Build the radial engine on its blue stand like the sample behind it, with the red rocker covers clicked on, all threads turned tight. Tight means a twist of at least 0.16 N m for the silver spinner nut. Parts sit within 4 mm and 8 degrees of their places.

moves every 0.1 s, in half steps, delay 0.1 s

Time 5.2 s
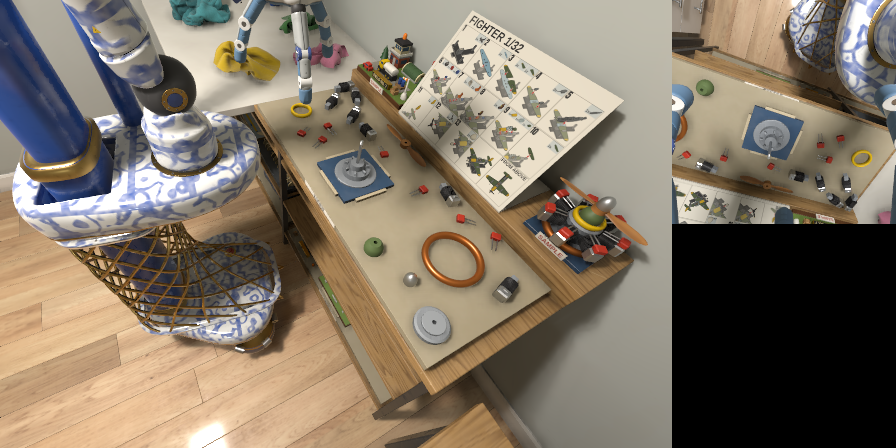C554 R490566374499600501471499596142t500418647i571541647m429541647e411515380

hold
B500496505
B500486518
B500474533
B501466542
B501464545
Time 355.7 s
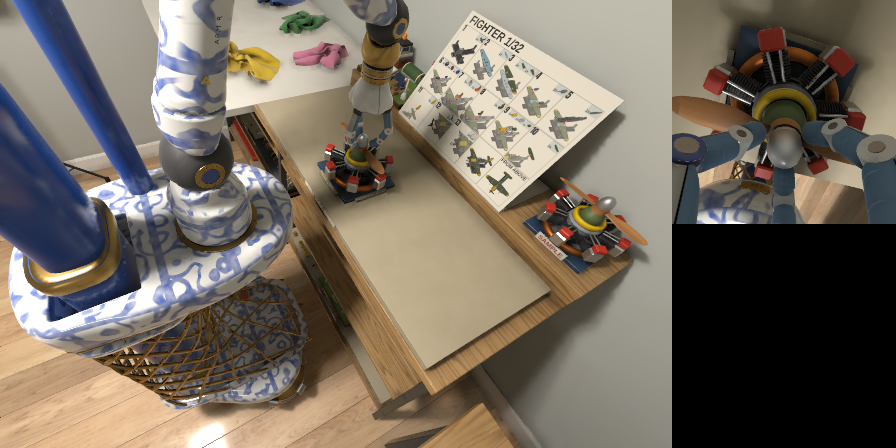C554 R529620401499600500535500406033t500475646i521512647m479512647e472514363

R500500500500386500500
R500500500500386500500
R500500500500384500500
R500500500500384500500
R500500500500384500500
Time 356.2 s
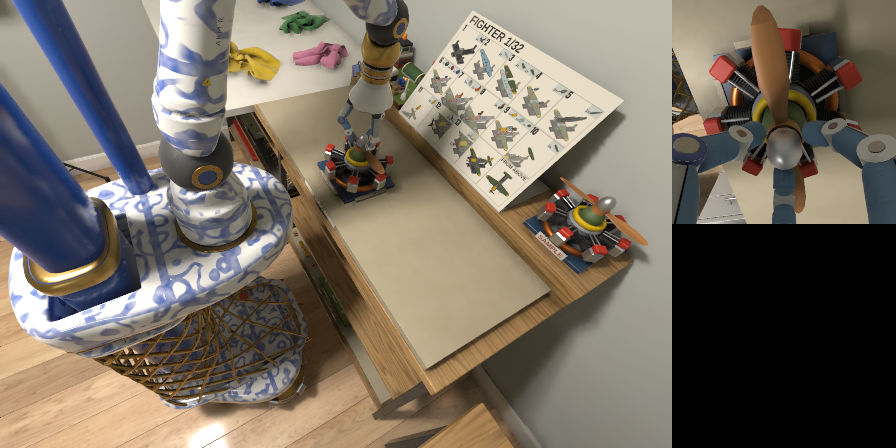C554 R529621401500600500599500488033t500475646i521512647m479512647e473514362

R500500500500386500500
R500498500500386500500
R502498500500384500500
R502500500500384500500
R500500500498384500500
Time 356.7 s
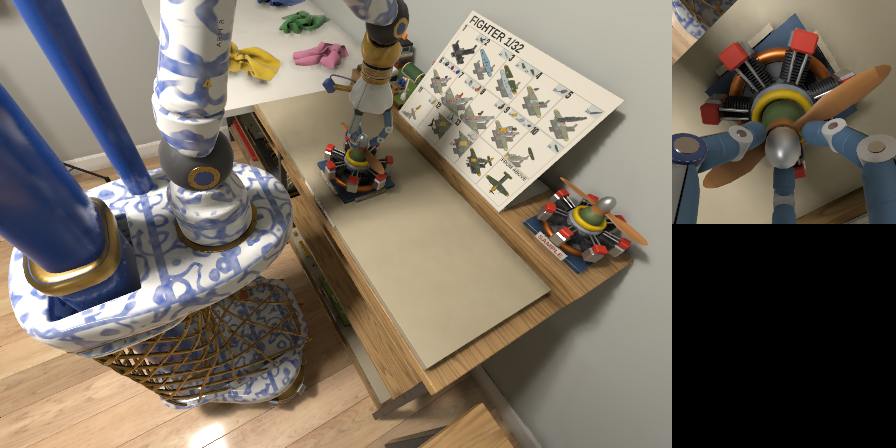C554 R529620401500600501556500583034t500475646i521512647m479512647e473514361

R498500498498386500500
R500500500500386500500
R500500500500384500500
R500500500500384500500
R500500500500384500500
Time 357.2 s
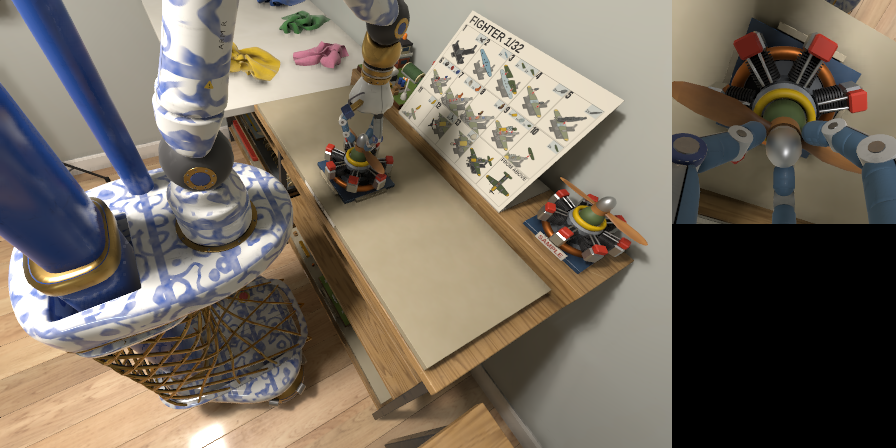C554 R529621401500600500453500588034t500475646i521512647m479512647e474514360

R500500500500384500500
R500500500500386500500e509502489
R500498498500386500500
R500498498500392500500t500502500i497498500m502499500
R498500500500432500500t500505500i495497500m504498500
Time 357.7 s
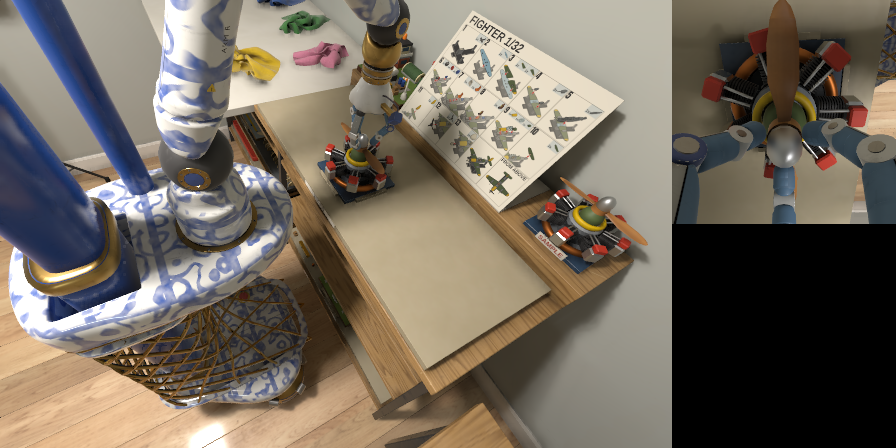C554 R529621401499600500400499499034t500475646i521512647m479512647e476515358

R500500500
Rt500505500i495497500m504497500
Rt500499500i499500500m504497500
Rt500501500i498499499m501499500
Rt500505498i493496496m506497497
Rt500509496i488493494m510494494
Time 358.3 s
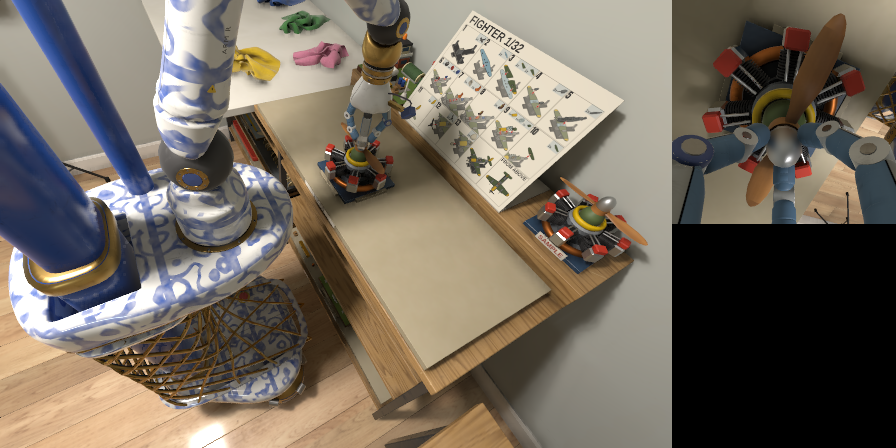C554 R529620401499600500405499469025t500479647i518510647m483510647e476515357

R500500500500508500500
R500500500500548500500t500507497
R500500500500592500500m508495496
R500500500500612500500t500508497i488494495m509494496
R500500500500614500500t500509497i487493494m510494495
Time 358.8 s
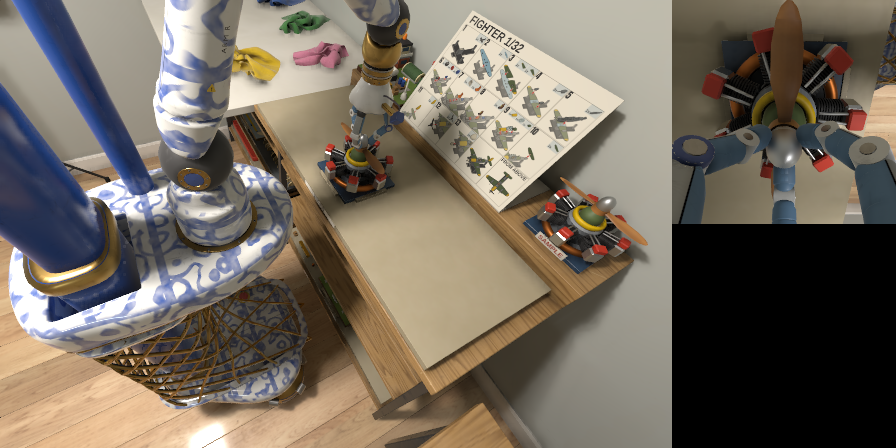C554 R529621401499600500401499515023t500481646i517510647m484510646e476515358

R500500500500614500500t500510496i486493493m512493494
R500500500500616500500i485492492
R500500500500616500500
R500500500500616500500i486492493
R500498500500616500500t500510495
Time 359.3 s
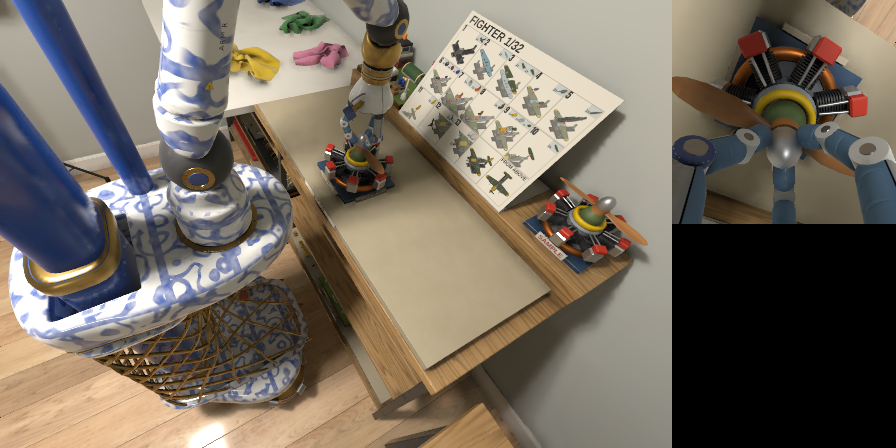C554 R529621401500600500468500595022t500481646i516510646m484510646e474514359

R500498500500616500500
R500500500500616500500
R500500500500614500500
R500498500500614500500
R500498500502616500500
